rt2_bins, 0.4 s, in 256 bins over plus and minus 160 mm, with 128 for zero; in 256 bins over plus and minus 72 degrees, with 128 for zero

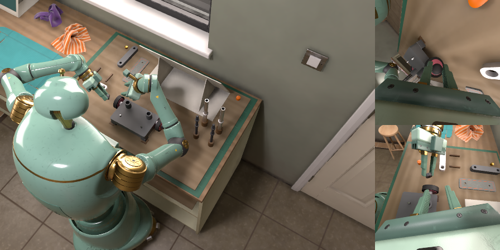R 455 81 955, -4 72 -70, 95 25 21, 38. L 410 184 875, -6 -70 -71, 74 45 -50, 25. Base. Camera -167 -631 2248, 41 25 -88, 52 -85 0

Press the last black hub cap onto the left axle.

0 128 128 128 128 128 128 167 137 121 129 132 88 87 255 128 128 128
